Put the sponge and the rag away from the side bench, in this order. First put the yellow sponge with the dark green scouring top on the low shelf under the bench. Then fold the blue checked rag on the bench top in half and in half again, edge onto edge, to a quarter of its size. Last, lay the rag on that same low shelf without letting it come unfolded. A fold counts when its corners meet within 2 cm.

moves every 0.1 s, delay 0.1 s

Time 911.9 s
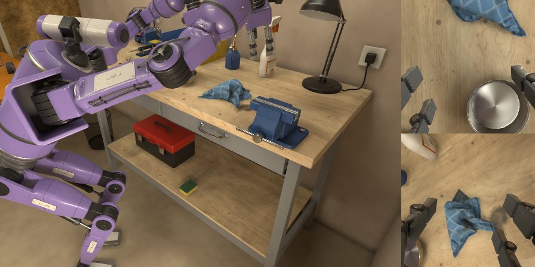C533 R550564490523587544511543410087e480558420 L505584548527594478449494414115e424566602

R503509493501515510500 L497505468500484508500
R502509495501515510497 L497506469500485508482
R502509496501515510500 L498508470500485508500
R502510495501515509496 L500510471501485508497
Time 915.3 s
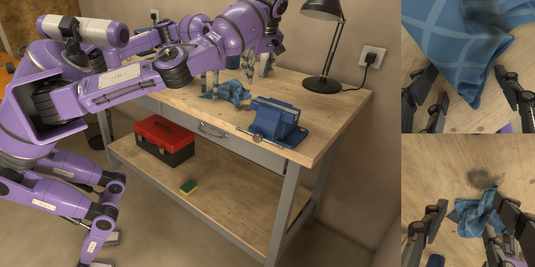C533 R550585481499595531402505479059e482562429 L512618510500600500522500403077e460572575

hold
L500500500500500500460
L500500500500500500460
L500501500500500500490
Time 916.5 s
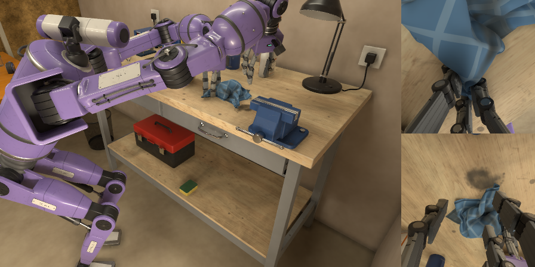C533 R550585481499595531402505479059e482562429 L512618510500600500522500402003e461572575

L500500500500500500495
hold
hold
hold
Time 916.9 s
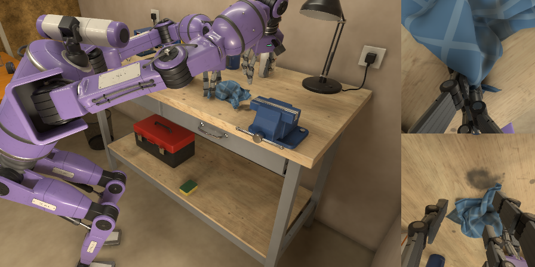C533 R550585481499595531402505479059e482562429 L512618510500600500522500402000e461572575

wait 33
L498498502
L496496504
L493494506499503498500
L490494509497507496500
L488495512496510494500
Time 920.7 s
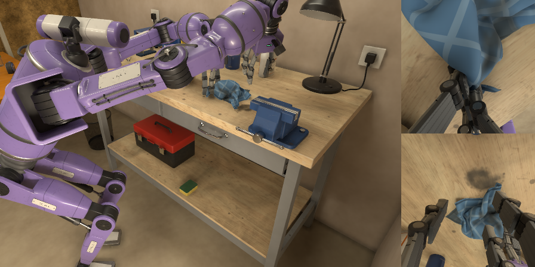C533 R550585481499595531402505479059e482562429 L510616512501600500520500402000e459572577

L486496513495513493500
L485497513494515492500
L486497512494515492500
L488497510495512493500
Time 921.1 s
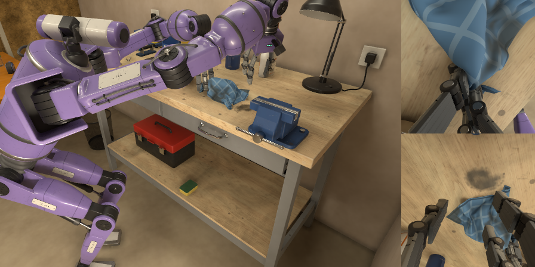C533 R550585481499595531402505479059e482562429 L504614517511599491501491400000e448572588

L491498507497509495500
L496499504498505498500
L499500501
hold
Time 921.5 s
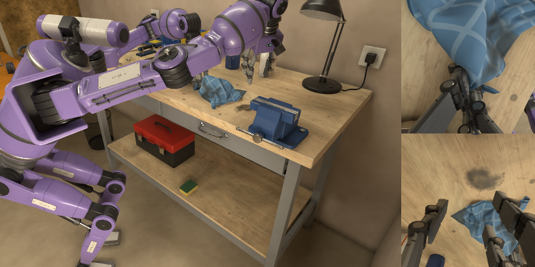C533 R550585481499595531402505479059e482562429 L500613520518597484486486402000e439572595

hold
R493503502498501500500 L500500500499501497500
R486508504496502501503 L500499501497503495500
R478512506494503501500 L498498501496505493500
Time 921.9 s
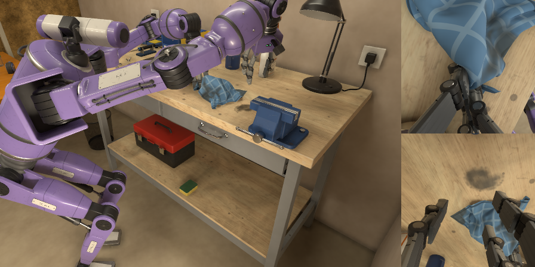C533 R549586482499596530402505479059e482563428 L500614520519597483485486402000e438572596

R473514507493504500505e501505478 L498498502495506490500
R470515507492504500500e499500480 L498498501494507489500e473496513
R469514507492504501500e498495487 L499497501494507490500
R470515508492503501500e497493491 L499497501495505492500
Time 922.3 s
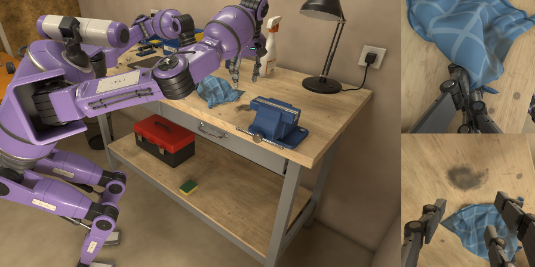C533 R538592484500598519401503485064e482566419 L500613521530592474474481405000e428572601

R471516508492503501504e497491495 L499499501496504494500
R471515508493504501500e498490499
R472515508493504501500e496487500 L500499500499501499500
R477517507494503501500e498493502
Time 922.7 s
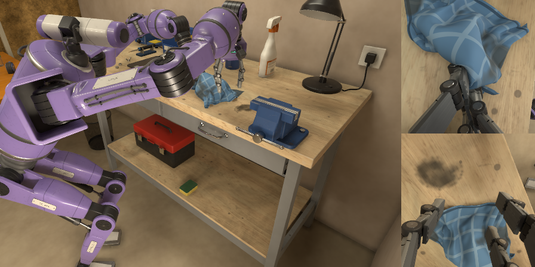C533 R524599488501600507400502490068e481562415 L499612521536587467466479408000e421571604

R483518506496502501500e501502502 L500500501
R488517505e502506500
R492516504499500501500e501505499
R495515504
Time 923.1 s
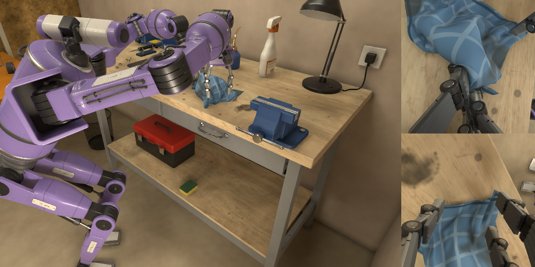C533 R516607491500600500400500494068e481561416 L500612521537587466466479408000e421571604

R496515504
R496516504
R496516503
R497513502
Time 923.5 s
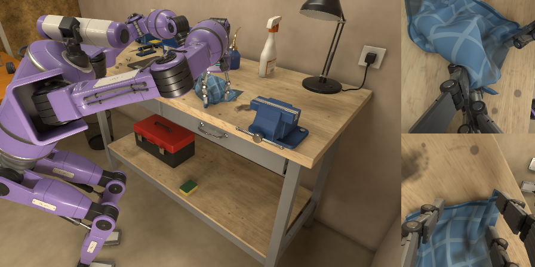C533 R514614493500600500400500494068e482564416 L499612521537587466466479408000e421571604

R498509502
R499505502
R499502501
hold
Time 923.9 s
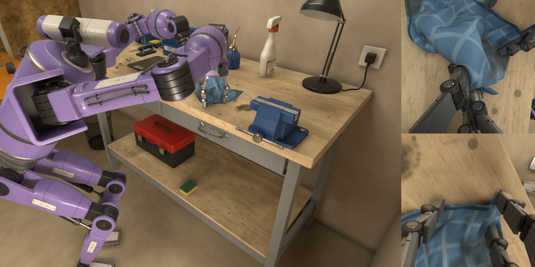C533 R513618493500600500400500493068e482566416 L499612521537587466466479408000e421571604

hold
R500498501
R499494502
R498492505
R497493507
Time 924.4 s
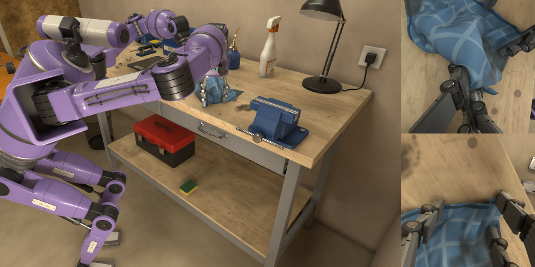C533 R513617494500600500400500493068e482565416 L500612521537587466466479408000e421571604

R498499506
R499505504
R500507501
R500506500
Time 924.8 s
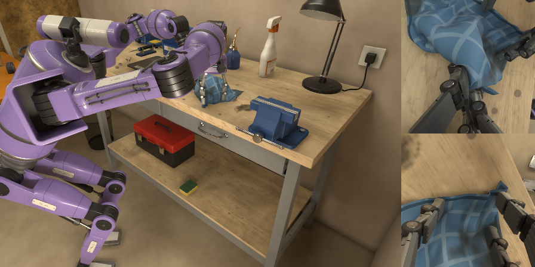C533 R512616496500600500400500493068e482565418 L499612521537587466466479408000e421571604

L500500500
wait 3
R500501500
R500502500
R500503500
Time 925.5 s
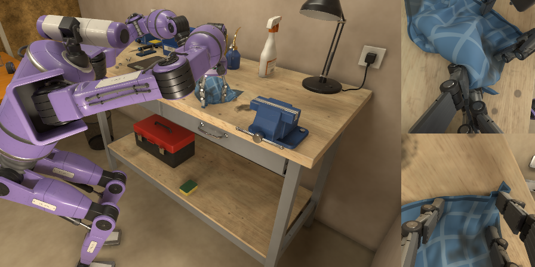C533 R512617496500600500400500493068e482566418 L500612521537587466466479408000e421571604

R500503500
R501503500500500500490
R501503500500500500490
R500503500500500500490
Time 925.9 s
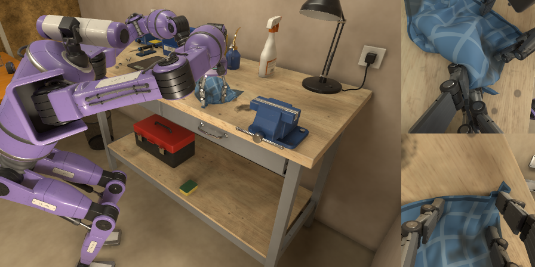C533 R512618496499600500400499493068e482566418 L499612521537587466466479408000e421571604

hold
R501504500500500499490
R501504500500500499490
R501504500501500499490
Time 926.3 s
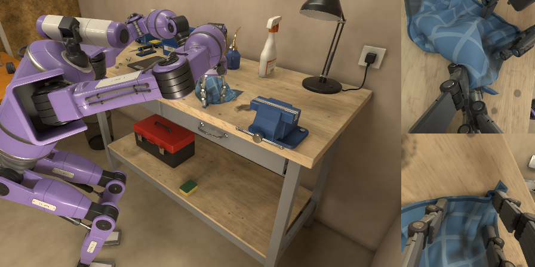C533 R512618496499600499400499494059e482566419 L499612521537587466466479408000e421571604

R501503500
R501503500500500499490
R501504500500500499490
R501504500500500500490
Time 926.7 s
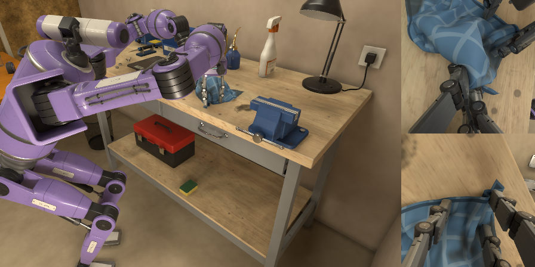C533 R512617496499600499400499494049e482566419 L499612521537587466466479408000e421571604

R501503500501500500490
hold
R501504500500500499490
R501504500500500499490
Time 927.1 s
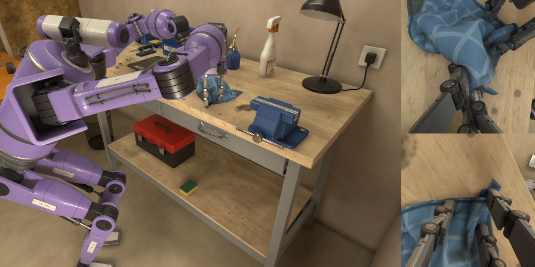C533 R512617496499600500400499494040e482566418 L499612521537587466466479408000e421571604

R501504500500500499490
R501504500500500500490
R501504500500500500490
R501504500501500499490
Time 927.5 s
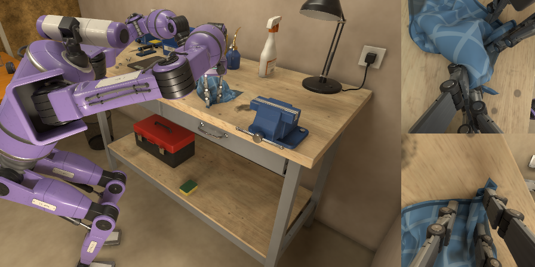C533 R512617496499600499400499494030e482566419 L499612521537587466466479408000e421571604

R501504500501499499490
hold
R501504500500500500490
R501503500500500500490
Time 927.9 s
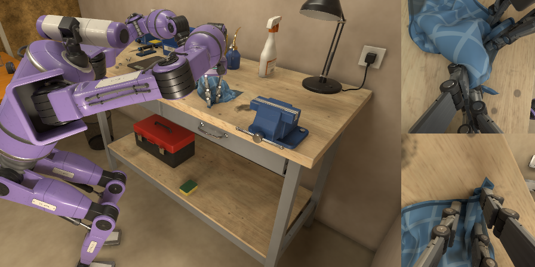C533 R512617496499600500400499493020e482566418 L499612521537587466466479408000e421571604

R501503500500500499490
R500503500500500499490
R500503500501500500494
R501503500501500500495
